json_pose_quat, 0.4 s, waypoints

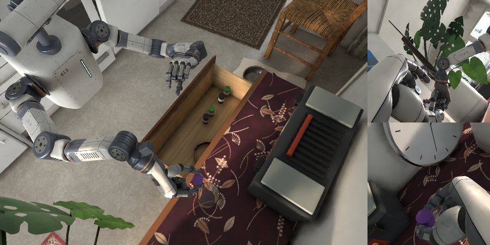R 724 -81 392, 58 67 -46, 63 -73 -27, 14, tips 15 26 124, 16 65 125, 6 45 63, -10 43 56, -22 41 51. L 482 136 377, 38 -88 -30, 17 38 -91, 33, tips 15 -13 124, 15 -80 125, 6 -44 74, -10 -40 66, -21 -39 60. Camera 804 -212 1053, -29 35 -89, 81 58 -3
{"right": {"position": [0.724, -0.081, 0.392], "rotation": [0.288, -0.822, -0.230, -0.435], "gripper": 0.014, "thumb": [0.015, 0.026, 0.124], "index": [0.016, 0.065, 0.125], "middle": [0.006, 0.045, 0.063], "ring": [-0.010, 0.043, 0.056], "little": [-0.022, 0.041, 0.051]}, "left": {"position": [0.482, 0.136, 0.377], "rotation": [0.208, -0.038, 0.805, -0.554], "gripper": 0.033, "thumb": [0.015, -0.013, 0.124], "index": [0.015, -0.080, 0.125], "middle": [0.006, -0.044, 0.074], "ring": [-0.010, -0.040, 0.066], "little": [-0.021, -0.039, 0.060]}}

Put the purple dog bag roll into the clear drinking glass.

{"right": {"position": [0.769, -0.086, 0.386], "rotation": [0.173, -0.818, -0.298, -0.460], "gripper": 0.000, "thumb": [0.016, 0.040, 0.120], "index": [0.018, 0.051, 0.121], "little": [-0.021, 0.041, 0.052]}, "left": {"gripper": 0.034, "ring": [-0.010, -0.041, 0.066]}}
